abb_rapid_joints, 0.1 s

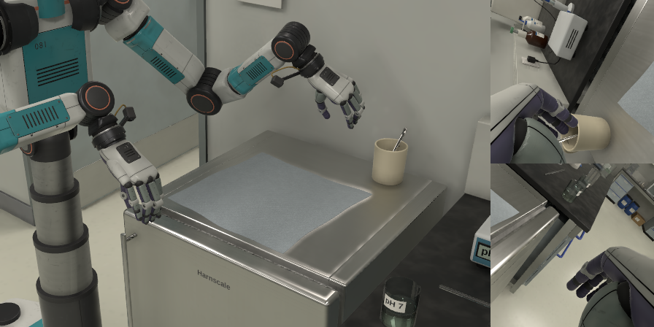R joints 66 50 -81 132 -146 87 -99, 439 -115 117, 0 0 -100, 100 0 0, 52, tips 15 14 122, 21 81 123, 4 81 123, -12 82 120, -28 83 106. L joints 32 29 0 102 10 -93 -13, 570 414 167, 0 44 -90, -100 5 2, 55, tips 15 -12 122, 21 -81 123, 4 -81 123, -12 -82 120, -28 -86 105. Torso joints 460. Camera 1245 -867 758, -53 72 -45, 80 60 1
T_ROB_R: MoveAbsJ [66.1,49.5,-81.0,131.8,-146.0,86.6,-99.3], vmax, fine, tool0;
T_ROB_R: g_MoveTo 52.2;
T_ROB_R: Set_thumb [14.9,14.2,121.9];
T_ROB_R: Set_index [21.2,81.2,122.8];
T_ROB_R: Set_middle [4.1,81.5,122.5];
T_ROB_R: Set_ring [-12.4,82.0,119.8];
T_ROB_R: Set_little [-27.6,83.1,106.1];
T_ROB_L: MoveAbsJ [32.0,29.5,0.0,101.8,10.2,-92.5,-13.3], vmax, fine, tool0;
T_ROB_L: g_MoveTo 54.7;
T_ROB_L: Set_thumb [15.0,-11.6,122.5];
T_ROB_L: Set_index [21.0,-81.0,123.2];
T_ROB_L: Set_middle [4.3,-81.5,123.0];
T_ROB_L: Set_ring [-12.4,-82.0,119.7];
T_ROB_L: Set_little [-28.0,-85.6,105.3];
Set_torso [459.8];

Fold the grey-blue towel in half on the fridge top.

T_ROB_R: g_MoveTo 51.8;
T_ROB_R: Set_thumb [15.4,14.6,122.1];
T_ROB_R: Set_index [21.2,81.4,123.1];
T_ROB_R: Set_ring [-12.4,81.8,119.8];
T_ROB_R: Set_little [-27.3,83.5,106.4];
T_ROB_L: MoveAbsJ [28.4,28.2,6.2,103.2,17.5,-93.3,-12.8], vmax, fine, tool0;
T_ROB_L: g_MoveTo 49.9;
T_ROB_L: Set_thumb [15.0,-14.8,122.0];
T_ROB_L: Set_index [21.0,-79.6,123.0];
T_ROB_L: Set_middle [4.3,-80.0,123.0];
T_ROB_L: Set_ring [-12.4,-81.7,119.7];
T_ROB_L: Set_little [-27.9,-85.4,105.4];
